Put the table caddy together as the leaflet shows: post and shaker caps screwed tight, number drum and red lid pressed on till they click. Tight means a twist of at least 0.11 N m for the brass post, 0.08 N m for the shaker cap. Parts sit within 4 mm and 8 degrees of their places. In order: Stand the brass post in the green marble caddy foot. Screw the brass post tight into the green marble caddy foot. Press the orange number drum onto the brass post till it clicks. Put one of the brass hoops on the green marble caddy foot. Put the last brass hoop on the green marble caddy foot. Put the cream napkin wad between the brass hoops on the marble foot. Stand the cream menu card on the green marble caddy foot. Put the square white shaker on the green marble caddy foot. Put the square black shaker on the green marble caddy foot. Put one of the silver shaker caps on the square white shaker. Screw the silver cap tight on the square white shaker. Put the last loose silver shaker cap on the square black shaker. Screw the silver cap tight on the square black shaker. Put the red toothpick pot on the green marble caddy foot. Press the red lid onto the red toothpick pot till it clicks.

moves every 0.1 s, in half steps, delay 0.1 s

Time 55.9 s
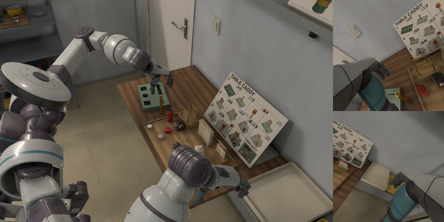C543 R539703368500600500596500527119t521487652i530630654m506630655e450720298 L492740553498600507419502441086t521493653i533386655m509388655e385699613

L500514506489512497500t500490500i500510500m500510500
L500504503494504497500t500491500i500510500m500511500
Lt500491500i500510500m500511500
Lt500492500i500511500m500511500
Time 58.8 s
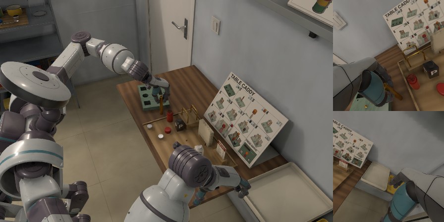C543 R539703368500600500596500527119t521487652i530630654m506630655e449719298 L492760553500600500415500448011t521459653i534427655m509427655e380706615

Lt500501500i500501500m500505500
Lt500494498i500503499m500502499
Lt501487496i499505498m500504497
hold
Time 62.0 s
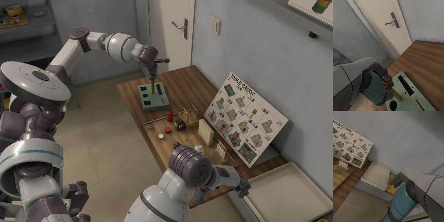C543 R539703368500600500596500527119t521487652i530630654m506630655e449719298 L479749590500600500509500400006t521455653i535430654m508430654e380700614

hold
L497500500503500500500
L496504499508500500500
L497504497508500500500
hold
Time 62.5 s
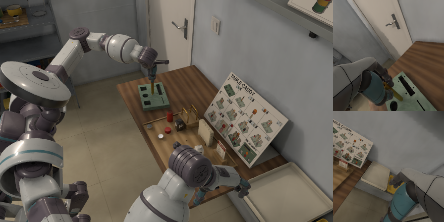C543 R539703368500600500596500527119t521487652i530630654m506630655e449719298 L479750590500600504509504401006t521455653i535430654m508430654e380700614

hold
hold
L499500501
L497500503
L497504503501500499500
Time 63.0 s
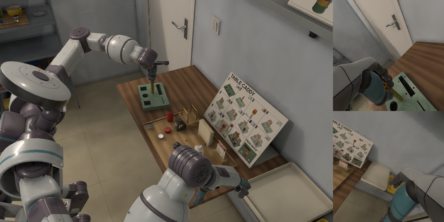C543 R539703368500600500596500527119t521487652i530630654m506630655e449719298 L479750590500600504509504401006t521455653i535430654m508430654e380700614

L497506503
L497508500
L497512500
L500498500
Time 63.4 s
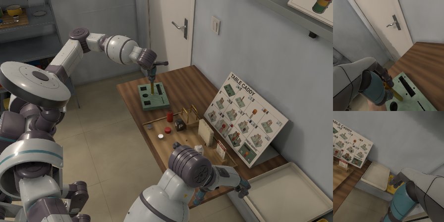C543 R539703368500600500596500527119t521487652i530630654m506630655e449719298 L478751591501600505509505401005t522455652i535430654m508430654e379701614

hold
hold
hold
hold
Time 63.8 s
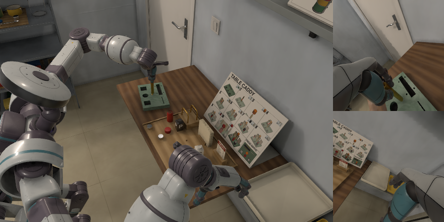C543 R539703368500600500596500527119t521487652i530630654m506630655e449719298 L478751591501600505509505401005t522455653i535430654m508430654e380701614

hold
L499492499
L499488499e499490499
L500488500e499488499
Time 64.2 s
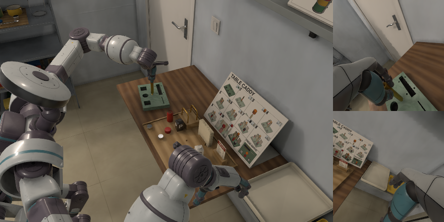C543 R539703368500600500596500527119t521487652i530630654m506630655e449719298 L478750591501600505509505401005t522455653i535430654m508430654e379700614

L500494500
hold
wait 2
L500500500500500503500
L501504499
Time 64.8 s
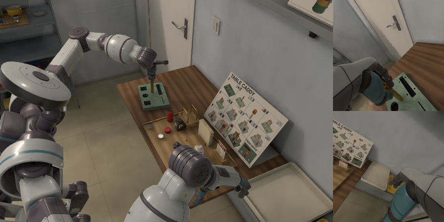C543 R539703368500600500596500527119t521487652i530630654m506630655e449719298 L478749591500600505509505401005t522455653i535430654m508430654e380699614

L501508499
L501508499
L500508500t503486496i497510496
L500508500
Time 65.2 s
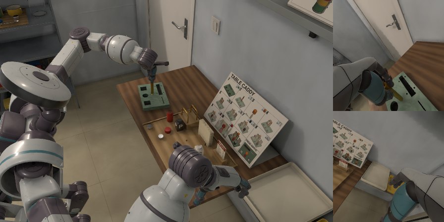C543 R539703368500600500596500527119t521487652i530630654m506630655e449719298 L478751590499600505509505401005t522455653i535430654m508430654e380700614

hold
L500500500
hold
hold
L499498501496510499500
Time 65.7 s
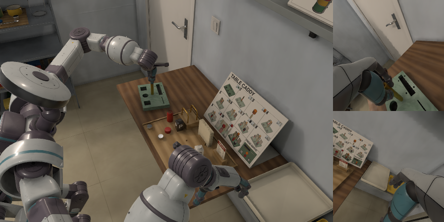C543 R539703368500600500596500527119t521487652i530630654m506630655e449719298 L478752590499600505509505401006t522456653i534430654m508430654e380700614

L499498504490522499500
L497498503492540500500t501485495i498507498m500506497
L497498503497558500500e435508512
L497500500499578499500
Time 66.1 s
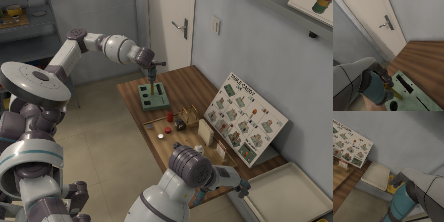C543 R539703368500600500596500527119t521487652i530630654m506630655e449719298 L478752591499600500487500401006t522456653i534429654m508431654e371702616

L497500500499594499500
L496500501499600499500
L496502501499594499500
L497500500499570499500e431518499
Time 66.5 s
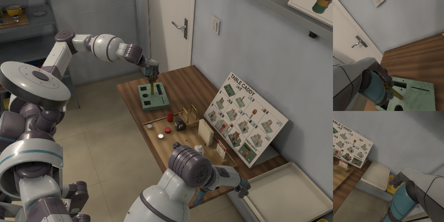C543 R539703368500600500596500527119t521487652i530630654m506630655e449719298 L478752591499600501428500431006t522456653i534429655m508430654e351708618

L499500501497544497500
L499500501497532497500
L499500501499528499500
L500500500500528500500
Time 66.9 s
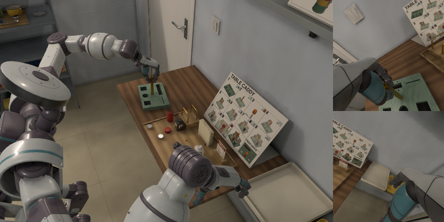C543 R539703368500600500596500527119t521487652i530630654m506630655e449719298 L477752591500600500410500456006t523455653i534429655m508430654e345710618

L500500500500528500500
L499500501499528499500
L499502501497540500500
L500502500499560501500
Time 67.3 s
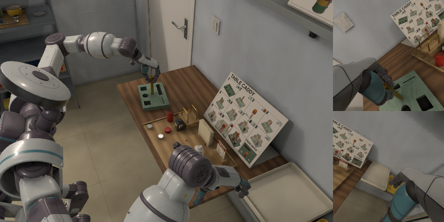C543 R539703368500600500596500527119t521487652i530630654m506630655e449719298 L477752591501600501402501479006t523455653i534429655m508430654e341711618

L500502500499572501500
Re499500499 L500502500499576501500e511494500
L500502500499578501500
L500502500499580501500
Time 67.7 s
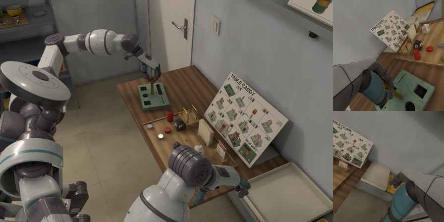C543 R539703368500600500596500527119t521487652i530630654m506630655e449719298 L477752591500600501405500532006t522455653i534429655m508430654e343711618

L500502500499580501500
Re499500499 L501502499499584501500i498509497e566486501
L501502499501592501500
L501502499501598501500
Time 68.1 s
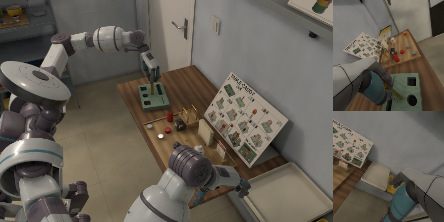C543 R539703368500600500596500527119t521487652i530630654m506630655e449719298 L478752592501600500441501581006t522455653i534429655m508430654e357709618

L501502499500600503500e607486490
L503502500501598504500
L501502499503584503500
L501502499503566503500e568490485
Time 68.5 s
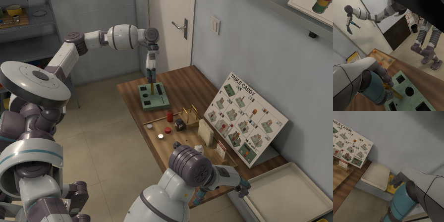C543 R539703368500600500596500527119t521487652i530630654m506630655e449719298 L478752592502600499509501600006t522456653i534429655m508431654e376707616

L500500497503538503500
hold
Lt499485495m500504498
hold
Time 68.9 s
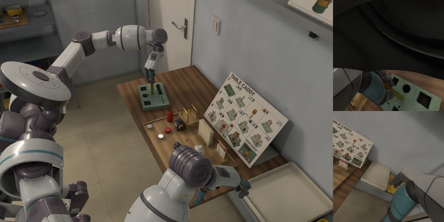C543 R539703368500600500596500527119t521487652i530630654m506630655e449719298 L478752592501600499532501595006t522456653i534430655m508431653e382706615

L500498500500500500500
hold
hold
hold
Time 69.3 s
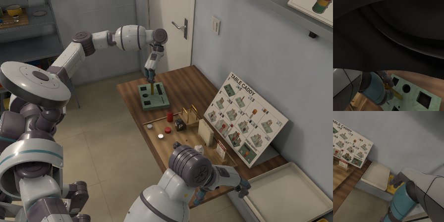C543 R539703368500600500596500527119t521487652i530630654m506630655e449719298 L478752592501600498532501595006t522456653i534430655m508431654e382706614

L500498500500500500500
hold
hold
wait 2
L499500499501498501500t500493498i499504498m500502499
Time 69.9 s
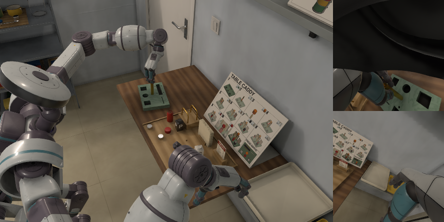C543 R539703368500600500596500527119t521487652i530630654m506630655e449719298 L478752592501600498532501595006t522456653i534429655m508430654e382706614

L499502499503496503500t500501500i500499500m499500500
L499502499504494501500m500499500
Li500499500
L499502499500494500500t500500499i500499500m501498500
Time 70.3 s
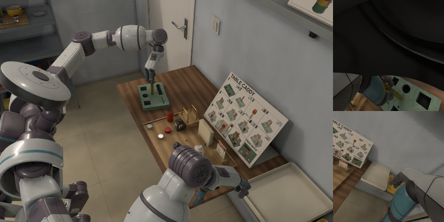C543 R539703368500600500596500527119t521487652i530630654m506630655e449719298 L478752592500600500529500596009t522458653i534428655m508430653e381706615

L499502501499488501500t500501500i500498500m500497500
L499502501500472500500t500505500i500494500m500493500
L499500501500452500500t500509500i500490500m500488501
L499498501500430500500m501490501e429504515
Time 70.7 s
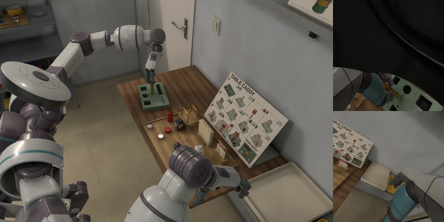C543 R539704368500600500596500527119t521487652i530630654m506630655e449719298 L478753592499600500509500600021t522463653i534422655m508422654e376707616

L499500501500412497500t500504500m501495501
L499500501500402497500
L496500501500400497500e394512508
L497498500499404496500
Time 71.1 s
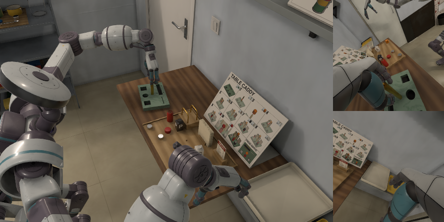C543 R539703368500600500596500527119t521487652i530630654m506630655e449719298 L478753592498600501443498582030t522467653i534417655m509417655e357709618

L499498499499412496500
L499500499499418496500
L499498499501422496500
L499498499501424496500
